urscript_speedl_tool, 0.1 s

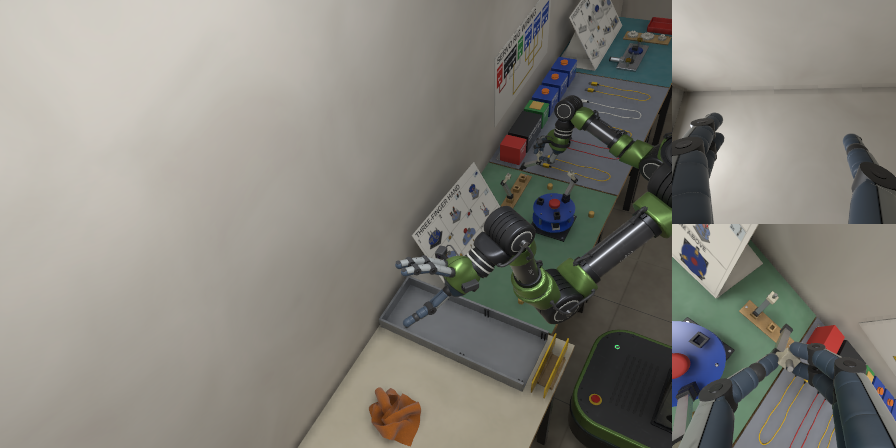R 472 1535 1649, -37 84 40, -15 -48 86, 11, tips 0 -14 145, 12 15 147, -12 14 146. L -45 926 654, -92 -12 -37, -7 98 -17, 126, tips 0 75 145, 12 -74 147, -12 -74 146. Base. Camera 2592, -15 72 68, 98 20 0

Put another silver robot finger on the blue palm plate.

speedl(in_tool([-0.018, -0.095, -0.109, 0.26, -0.17, 1.03]), a=5) # right
rq_move(255) # right
set_thumb([0.000, 0.000, 0.000]) # right
set_index([0.000, 0.000, 0.000]) # right
set_middle([0.000, 0.000, 0.000]) # right
speedl(in_tool([0.000, 0.000, 0.000, 0.00, 0.00, 0.00]), a=5) # left
rq_move(0) # left
set_thumb([0.000, 0.000, 0.000]) # left
set_index([0.000, 0.000, 0.000]) # left
set_middle([0.000, 0.000, 0.000]) # left
set_base([0.000, 0.000, 0.00])
